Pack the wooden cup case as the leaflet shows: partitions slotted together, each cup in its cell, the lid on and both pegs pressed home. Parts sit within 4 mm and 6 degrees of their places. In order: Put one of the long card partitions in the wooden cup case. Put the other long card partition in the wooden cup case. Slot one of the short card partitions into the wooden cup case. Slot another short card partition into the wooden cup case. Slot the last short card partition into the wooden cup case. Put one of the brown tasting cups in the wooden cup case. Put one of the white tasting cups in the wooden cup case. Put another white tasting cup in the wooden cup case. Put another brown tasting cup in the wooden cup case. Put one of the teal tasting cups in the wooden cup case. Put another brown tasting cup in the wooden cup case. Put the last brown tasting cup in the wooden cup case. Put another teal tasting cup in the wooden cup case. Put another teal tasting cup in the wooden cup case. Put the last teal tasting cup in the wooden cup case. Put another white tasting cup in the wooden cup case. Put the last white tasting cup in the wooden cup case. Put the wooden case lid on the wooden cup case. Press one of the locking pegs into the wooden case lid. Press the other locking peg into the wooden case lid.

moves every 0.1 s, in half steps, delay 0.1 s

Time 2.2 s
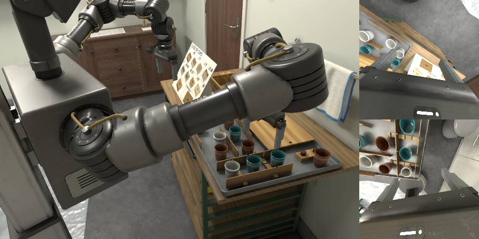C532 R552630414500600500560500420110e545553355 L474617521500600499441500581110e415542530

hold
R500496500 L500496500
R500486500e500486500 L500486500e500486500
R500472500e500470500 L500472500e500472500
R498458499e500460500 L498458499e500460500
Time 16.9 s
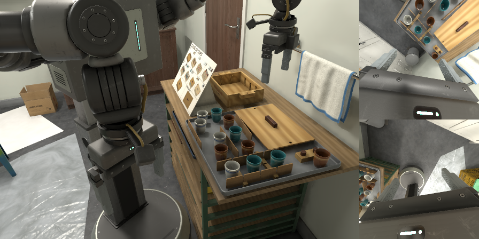C532 R470597333500600500431500428110e411520330 L562584428499600500570500572110e560509488

L500520506500516500500e496490505
L500526506500522500489e496490505
L500534508500526500500e499494504
L502540509500532500494e499498504
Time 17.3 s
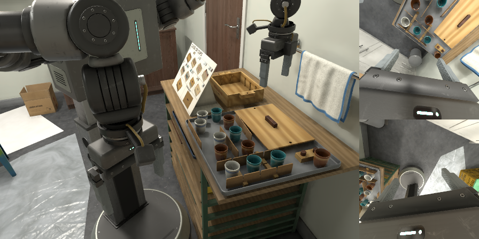C532 R470597333500600500431500428110e411520330 L562590429499600500581500559099e560507489

L502542509500534500500e503506503
L502540509500534500494
L501542511498534499500
L499546510498532499495
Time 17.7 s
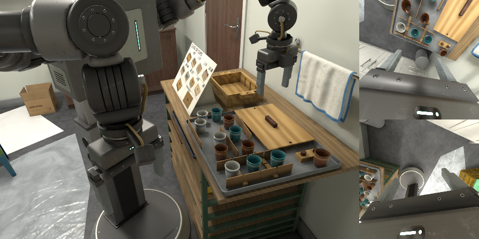C532 R470597333500600500431500428110e411520330 L562598431500600501592500540087e560509489

L499544510500532500500
L499542510500534500494
L499540510500534500500
L500540508500534500494
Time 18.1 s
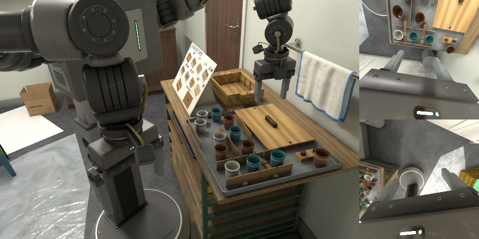C532 R470597333500600500431500428110e411520330 L562608433500600500599500515076e563514490

L500542508500534500500
L501542511500534500495e513534504
L502540509500532500500
L502542507500532500494
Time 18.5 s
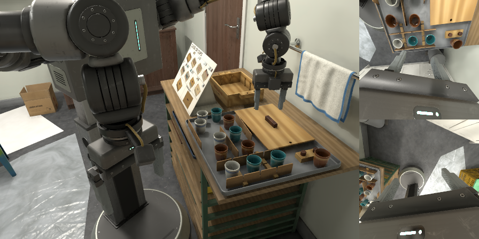C532 R470597333500600500431500428110e411520330 L562617435499600501599501489065e565520490

L502544509500534500500
L500542508500534500494
L502542509498534499500e509532505
L501544511498534499495e510542507
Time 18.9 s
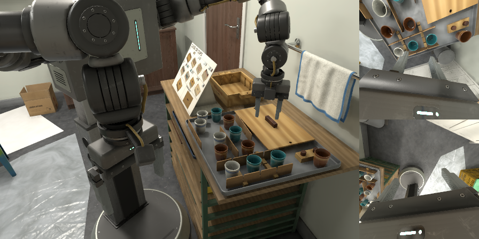C532 R470597333500600500431500428110e411520330 L563626437500600501593501465053e567525490

L501544511500532500500e509538505
L502544509500534500494
L500544508500534500500
L499544510500534500494
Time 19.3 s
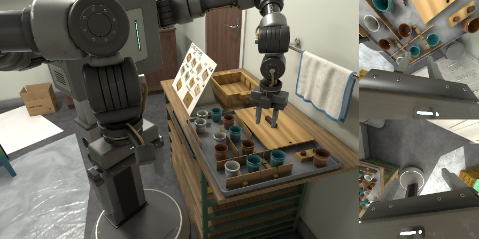C532 R470597333500600500431500428110e411520330 L563636439500600501581501442042e569533491

L499542510500534500500
L500540508498532499495e504530501
L499542510498534499500e505538506
L501542511500534500494e505542510
